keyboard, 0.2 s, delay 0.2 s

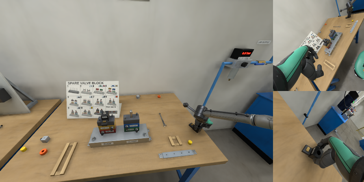R 437 564 444, 0 100 -1, 89 0 47, 32, tips 16 25 124, 23 72 125, 6 72 125, -10 40 58, -21 40 53. L -354 154 116, 0 100 0, -40 0 -91, 12, tips 17 -28 106, 17 -67 108, 6 -44 74, -10 -40 66, -21 -39 59. Base. Camera 600, 0 52 85, 100 -1 0

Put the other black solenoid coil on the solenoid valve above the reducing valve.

R> a38 r27 s2 q13 x15 thumb 0 -1 0 ring -1 1 0 little 0 1 -1
